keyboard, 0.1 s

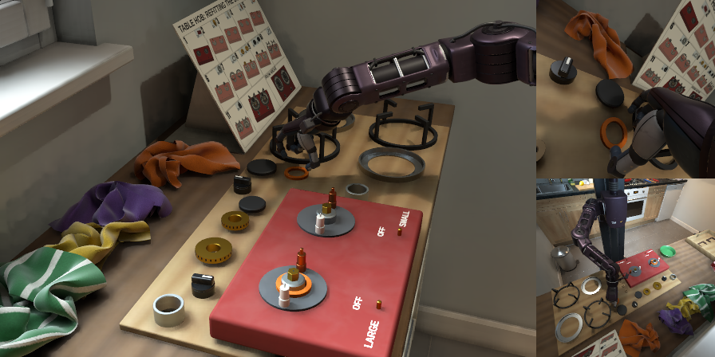R 56 548 1041, 0 100 0, -66 0 75, 37, tips 12 6 94, 13 73 95, 5 37 62, -8 34 55, -18 32 50. Base. Camera 586, 0 49 87, 100 0 0

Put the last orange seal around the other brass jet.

> d1 f5 e1 x1
